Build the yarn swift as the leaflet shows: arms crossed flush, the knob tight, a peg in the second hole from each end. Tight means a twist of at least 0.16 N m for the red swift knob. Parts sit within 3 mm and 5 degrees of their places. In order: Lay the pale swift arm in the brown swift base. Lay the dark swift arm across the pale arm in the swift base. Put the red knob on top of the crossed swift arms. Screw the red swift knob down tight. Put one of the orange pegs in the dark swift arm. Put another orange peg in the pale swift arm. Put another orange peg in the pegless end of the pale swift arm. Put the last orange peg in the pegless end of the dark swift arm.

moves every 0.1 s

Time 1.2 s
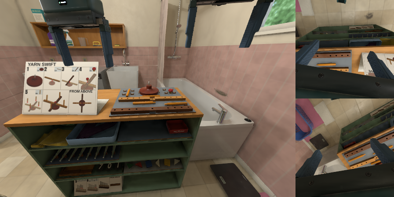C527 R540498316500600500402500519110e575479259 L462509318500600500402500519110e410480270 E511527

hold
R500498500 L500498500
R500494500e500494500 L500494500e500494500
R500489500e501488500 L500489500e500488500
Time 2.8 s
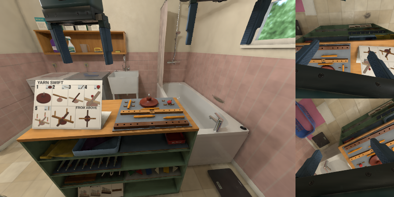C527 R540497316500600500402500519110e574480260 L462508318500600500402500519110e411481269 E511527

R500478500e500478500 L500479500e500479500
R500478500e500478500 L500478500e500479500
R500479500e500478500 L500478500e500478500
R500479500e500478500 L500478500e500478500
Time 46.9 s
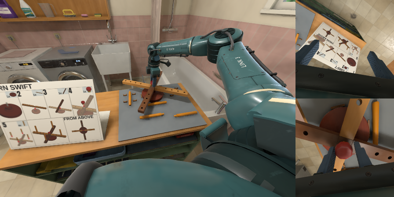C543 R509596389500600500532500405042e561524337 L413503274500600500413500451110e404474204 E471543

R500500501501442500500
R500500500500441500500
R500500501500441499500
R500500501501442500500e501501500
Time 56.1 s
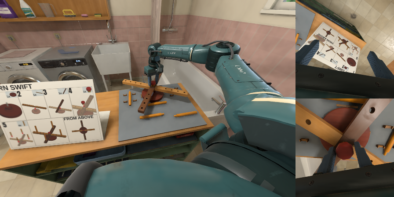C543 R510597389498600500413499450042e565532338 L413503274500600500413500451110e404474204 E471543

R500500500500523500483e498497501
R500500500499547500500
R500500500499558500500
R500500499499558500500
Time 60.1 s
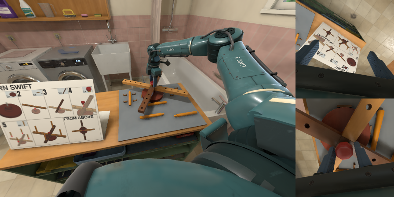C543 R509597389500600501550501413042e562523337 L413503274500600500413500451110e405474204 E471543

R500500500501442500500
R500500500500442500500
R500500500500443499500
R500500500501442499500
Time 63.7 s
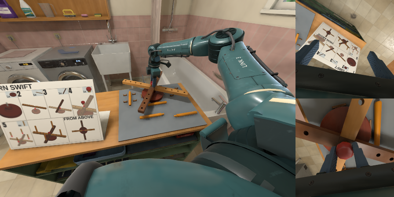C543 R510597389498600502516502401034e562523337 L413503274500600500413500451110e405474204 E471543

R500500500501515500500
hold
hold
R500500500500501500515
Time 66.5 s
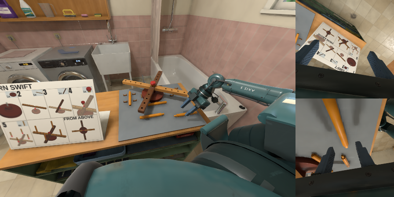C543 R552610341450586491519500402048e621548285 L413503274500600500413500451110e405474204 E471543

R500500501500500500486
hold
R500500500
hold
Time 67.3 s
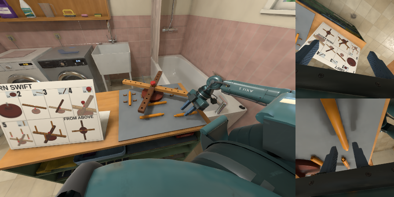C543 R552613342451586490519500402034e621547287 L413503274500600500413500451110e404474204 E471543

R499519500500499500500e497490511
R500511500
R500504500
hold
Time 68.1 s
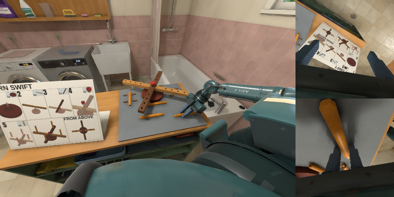C543 R552619341451586490520500402017e620544290 L413503274500600500413500451110e404474204 E471543

hold
hold
hold
R500495500
R500487500
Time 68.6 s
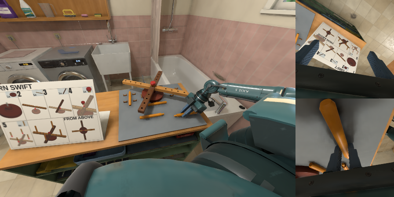C543 R552618341451586490520500402016e620544290 L413503274500600500413500451110e404474204 E471543

R500481500
R500478500
R500482500
R500491500
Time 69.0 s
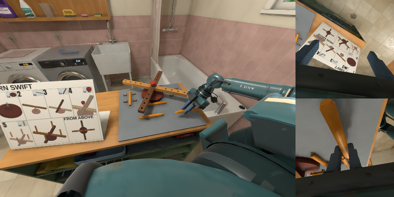C543 R552610342451587490520500402016e621545287 L413503274500600500413500451110e404474204 E471543

R500498500
hold
hold
R499486502501500501500
R498472505503499501500
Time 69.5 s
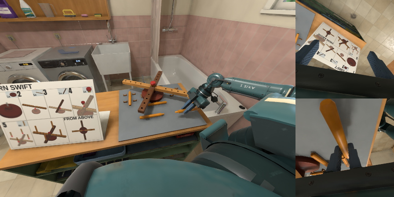C543 R552608342450586490520500402016e621545287 L413503274500600500413500451110e404474204 E471543

R495463514507497503500
R492463525510496505500e498502506
R488468538513495507500e495500515
R485477545514495507500
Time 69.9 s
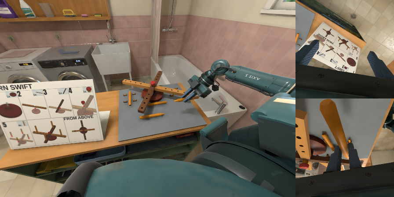C543 R549593352445584499524515404016e621545289 L413503274500600500413500451110e404474204 E471543

R483484549515496506500
R483488550515497506500
R484492547513497505500
R486494541513495503500
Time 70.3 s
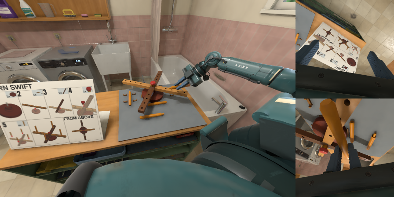C543 R542587371438578511528535411016e615540301 L413503274500600500413500451110e405474204 E471543

R492497525520483499500
R498499509527471495500
R500500501531464493500
R500500500531463492500
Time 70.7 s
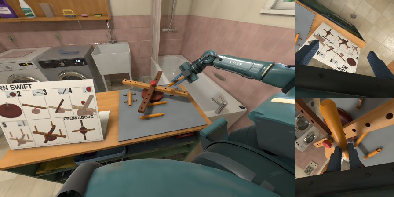C543 R540587378437576516557559443016e613539305 L413503274500600500413500451110e404474204 E471543

R500501500531462492500
R500501499531462492500
R500500500532462492500
R500500500531463493500
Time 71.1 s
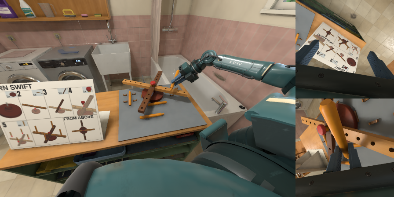C543 R540587378437576515577564501016e613539305 L413503274500600500413500451110e405474204 E471543

R500500500531463493500
R499500503530465493500
R494498517524476496500
R489496533516489500500e485491520 Le500500499
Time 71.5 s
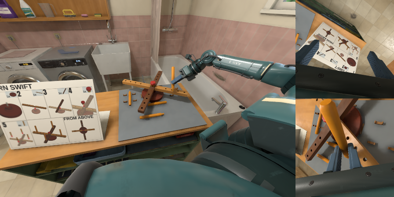C543 R539586380436575517565540565016e612538306 L413503274500600500413500451110e404474204 E471543

R485496544513496502500
R484495549514498503500
R484499550514498503500
R484498552515498503500
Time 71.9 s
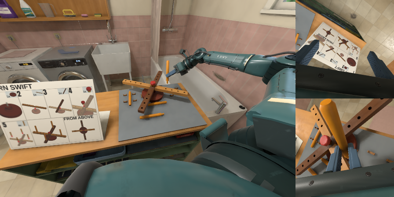C543 R532585399432568527560529575016e602535318 L413503274500600500413500451110e405474204 E471543

R484498552516498502500
R484499552517498502500
R485500549517499502500
R486502543517499502500
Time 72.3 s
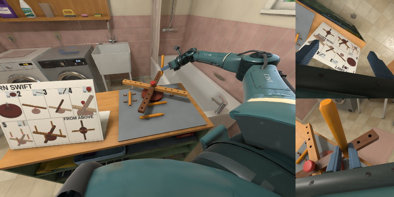C543 R526584420429559539556513582016e588538329 L413503274500600500413500451110e405474204 E471543

R490505531515500502500
R495507519511500501500
R499505508506500501500
hold
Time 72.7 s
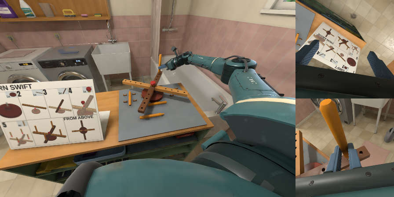C543 R523586430428550548555500583016e581543332 L413503274500600500413500451110e405474204 E471543

hold
hold
hold
R500501500
R500502501
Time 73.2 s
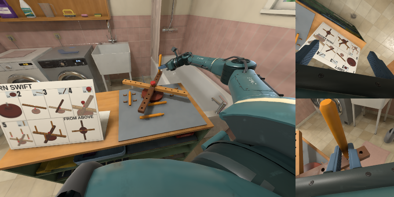C543 R523586430428550548556500583016e582544332 L413503274500600500413500451110e405474204 E471543

R500504501
R500505500
R500505498
R499503498
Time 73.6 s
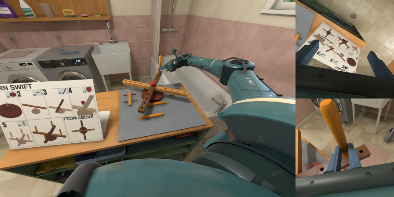C543 R523588429428550548555500583016e581545332 L413503274500600500413500451110e405474204 E471543

R500503500
R500504501
R500505501
R500505500
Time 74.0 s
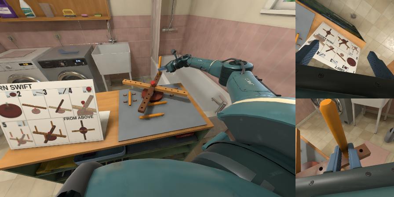C543 R523590430428550548555500583016e581546332 L413503274500600500413500451110e405474204 E471543

R500506500
R500506500
hold
R500499500
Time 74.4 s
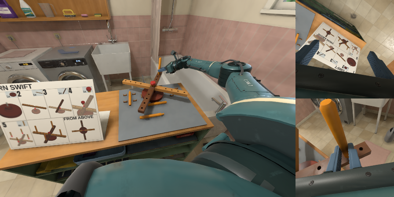C543 R523592430428550548555500583016e580547332 L413503274500600500413500451110e405474204 E471543

hold
hold
hold
R498499500
R496498501
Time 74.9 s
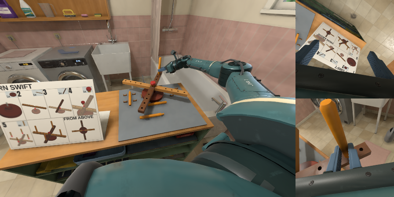C543 R522591430428550548556500583016e580546332 L413503274500600500413500451110e405474204 E471543

R492498502
R489499503
R486500504
R484500504e487497506
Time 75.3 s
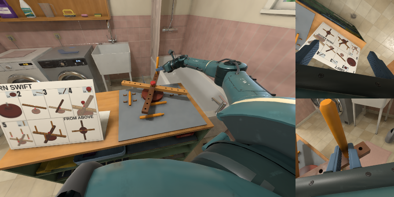C543 R517591431428550548555500583016e577546334 L413503274500600500413500451110e405474204 E471543

R482500503
R481500502
R481500502
R480500501
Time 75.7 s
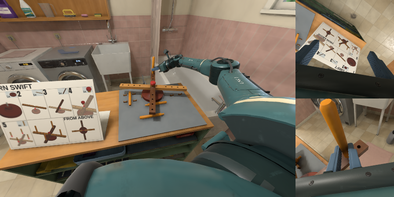C543 R510591432428550548556500583016e572546336 L413503274500600500413500451110e405474204 E471543

R481500500
R482500499
R485500498
R487500498
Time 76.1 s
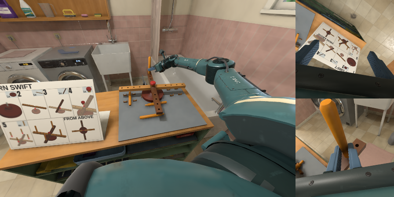C543 R503591432428550548556500583016e569545337 L413503274500600500413500451110e405474204 E471543

R491500498
R495501499
R498501499
hold
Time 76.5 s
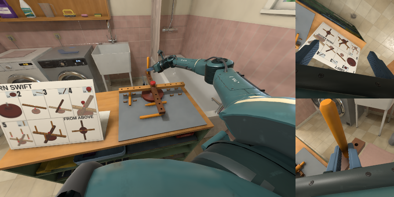C543 R501591431428550548556500583016e568545337 L413503274500600500413500451110e405474204 E471543

hold
R500500500
R500500500499500500518
hold
hold
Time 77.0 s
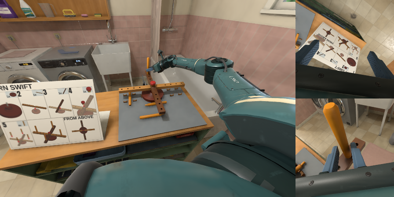C543 R501591431428550548556501583031e568545337 L413503274500600500413500451110e405474204 E471543

hold
R502498499
R511490493
R521481485500499499500
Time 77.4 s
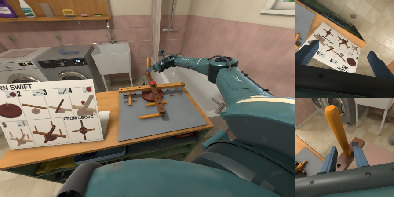C543 R504588429428551548556501583034e571544336 L413503274500600500413500451110e405474203 E471543

R522480475500494496500
R517484467499488494500
R514492458498483492500
R515499450498481491500
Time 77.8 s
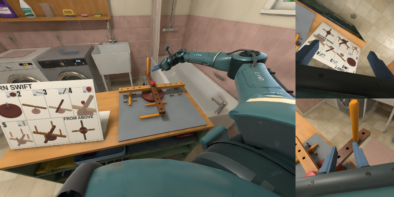C543 R510583417426556537543498590034e584537331 L413503274500600500413500451110e405474204 E471543

R516503444498480492500
R517505441498481493500e531493478
R518508439498481493500
R518511440498480494500
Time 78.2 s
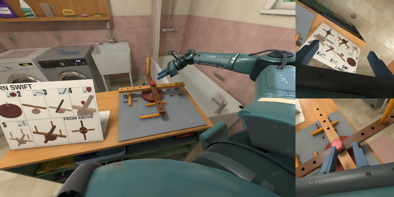C543 R518585390426566514515496599034e597535322 L413503274500600500413500451110e405474204 E471543

R518516441498479494500
R517523444497479495500
R514535454497481496500
R511544466498484497500
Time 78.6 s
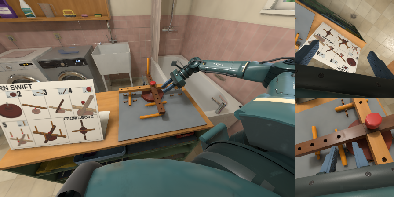C543 R524597370430570492488499599034e605538315 L413503274500600500413500451110e404474204 E471543

R506544481498489498500
R502537492
R500521498500498500500
hold
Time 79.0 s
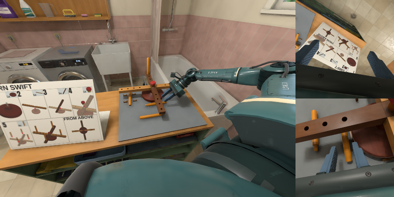C543 R526609366431571486480500598034e603540317 L413503274500600500413500451110e405474204 E471543

R500500501
hold
R500502500
R500510500
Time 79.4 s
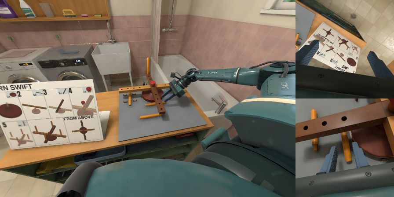C543 R526610366431571486480500598034e603540317 L413503274500600500413500451110e405474204 E471543

R499518500
R499522500e493502507
R500520501500501500500
R500512501
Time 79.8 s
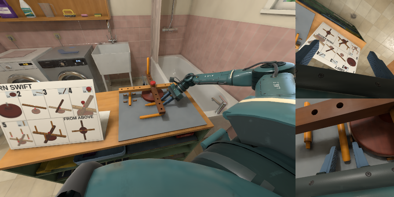C543 R525618366431571486481500598034e600542320 L413503274500600500413500451110e405474204 E471543

hold
hold
R501500500500500500473
hold
hold
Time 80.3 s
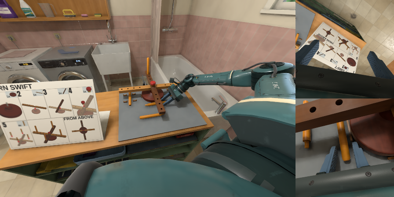C543 R525618366431571486481500598034e600542320 L413503274500600500413500451110e405474204 E471543

hold
hold
hold
hold
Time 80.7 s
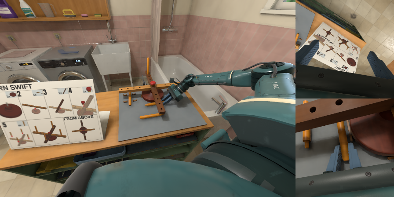C543 R525618366431571486481500598016e600542320 L413503274500600500413500451110e405474204 E471543

hold
R500499500
R503490500
R509482501
R524484505
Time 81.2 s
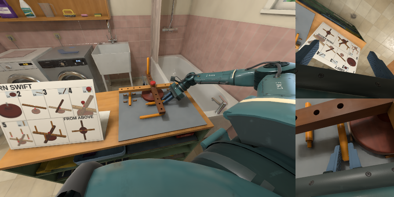C543 R526616366431571487481500598016e602541318 L413503274500600500413500451110e405474204 E471543

R539491508
R548496510
R548498509
R543498509
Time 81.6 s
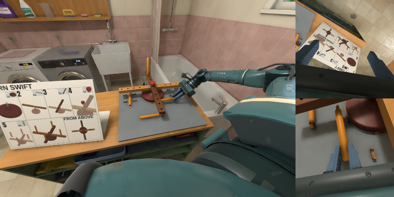C543 R545612370431571487481500598016e606541314 L413503274500600500413500451110e404474204 E471543

R535497508
R521498505
R508500501
hold
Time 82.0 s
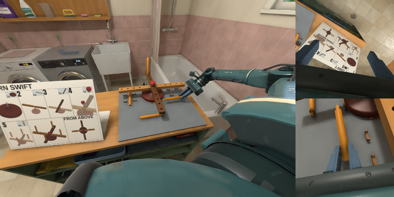C543 R555611372431571486481500598016e607541313 L413503274500600500413500451110e405474204 E471543

hold
R500484501500500499500
R500466501502500499500
R500452502505499497500
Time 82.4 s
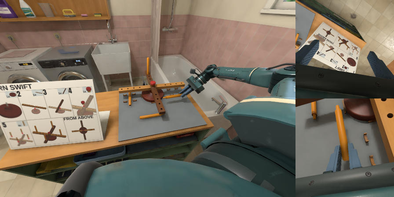C543 R555607372431572487481500598016e609540311 L413503274500600500413500451110e405474203 E471543

R500448503508498495500
R500449505511497492500
R499456507514497489500
R498466508515496488500
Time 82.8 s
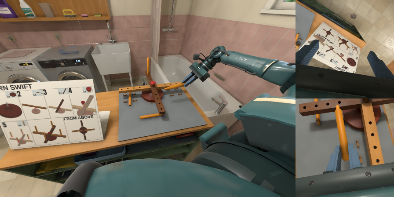C543 R555585374440580497477487596016e613538305 L413503274500600500413500451110e405474204 E471543

R497474509515496488500
R497480510514495487500
R498484511514495487500
R498486511514495486500
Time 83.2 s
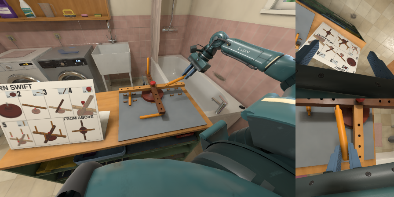C543 R554575378456589511467472590016e612537306 L413503274500600500413500451110e405474204 E471543

R498489511513495486500
R498490511512495486500
R498492512512495485500
R497493512512494484500e492493508
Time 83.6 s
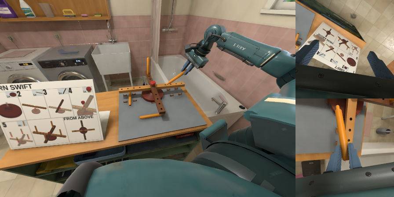C543 R553571383474593526454465581016e610536309 L413503274500600500413500451110e405474204 E471543

R497495511511494484500e491491509
R497495511510494484500
R498496511510495483500
R497497511509495483500
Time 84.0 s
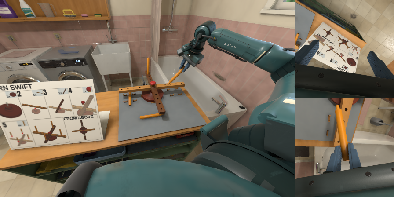C543 R552569387490593537441465573016e606533313 L413503274500600500413500451110e405474204 E471543

R498498511509495483500
R498497511508495482500
R498497510507495481500
R498498509507496481500
